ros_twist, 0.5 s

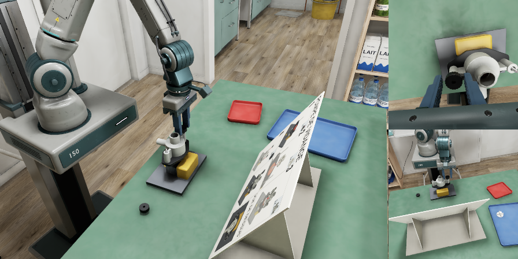R 416 154 135, 0 0 -100, 9 -100 0, 35. Camera 891 -442 674, -48 66 -59, 83 56 -4

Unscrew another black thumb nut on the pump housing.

twist: {linear: {x: 0.000, y: 0.000, z: 0.000}, angular: {x: 0.00, y: 0.00, z: -0.01}}
gripper: {position: 0.000}
